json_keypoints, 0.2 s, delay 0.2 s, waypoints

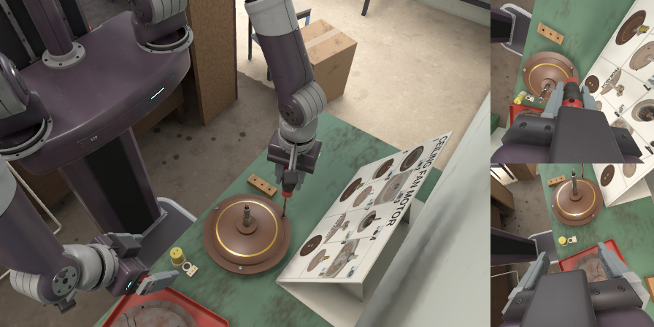R 372 -179 205, 4 57 -82, 100 -7 0, 94. L 467 132 201, 0 0 -100, 95 30 0, 33. Base. Camera 679 -282 865, -38 47 -80, 78 63 0
{"right": {"points": [367.6, -247.6, 303.4, 315.3, -174.7, 205.4, 429.1, -182.6, 205.1]}, "left": {"points": [467.0, 132.2, 321.3, 492.8, 140.2, 201.4, 442.0, 124.3, 201.2]}, "base": [0.0, 0.0, 0.000]}

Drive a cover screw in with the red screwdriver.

{"right": {"points": [369.1, -247.1, 303.3, 316.8, -174.3, 205.4, 430.5, -182.2, 205.0]}, "left": {"points": [472.0, 133.1, 319.0, 492.7, 125.5, 199.0, 451.6, 139.4, 198.9]}, "base": [0.0, -0.7, 0.000]}
